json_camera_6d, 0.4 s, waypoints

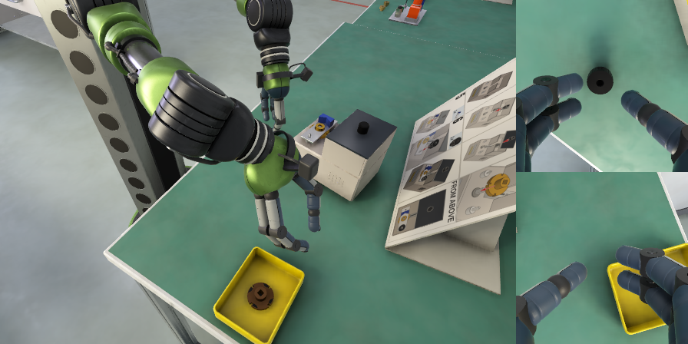R 68 88 449, 43 85 31, -68 52 -51, 24, tips 0 -21 145, 12 20 146, -12 20 146. L 38 -124 747, -1 67 74, 23 72 -66, 32, tips 0 25 145, 12 -24 146, -12 -24 146. Base. Camera 522, 0 -67 -74
{"right": {"position": [0.068, 0.088, 0.449], "rotation": [0.599, -0.011, -0.801, -0.679, 0.524, -0.515], "gripper": 0.024, "thumb": [0.000, -0.021, 0.145], "index": [0.012, 0.020, 0.146], "middle": [-0.012, 0.020, 0.146]}, "left": {"position": [0.038, -0.124, 0.747], "rotation": [0.974, -0.163, 0.157, 0.226, 0.721, -0.655], "gripper": 0.032, "thumb": [0.000, 0.025, 0.145], "index": [0.012, -0.024, 0.146], "middle": [-0.012, -0.024, 0.146]}, "base": [0.000, 0.000, 0.000]}

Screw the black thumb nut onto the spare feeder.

{"right": {"position": [0.068, 0.088, 0.449], "rotation": [0.599, -0.011, -0.801, -0.679, 0.524, -0.515], "gripper": 0.024, "thumb": [0.000, -0.021, 0.145], "index": [0.012, 0.020, 0.147], "middle": [-0.012, 0.019, 0.146]}, "left": {"position": [0.039, -0.104, 0.771], "rotation": [0.974, -0.167, 0.151, 0.226, 0.719, -0.657], "gripper": 0.032, "thumb": [0.000, 0.024, 0.145], "index": [0.012, -0.024, 0.146], "middle": [-0.012, -0.024, 0.146]}, "base": [0.000, 0.000, 0.000]}
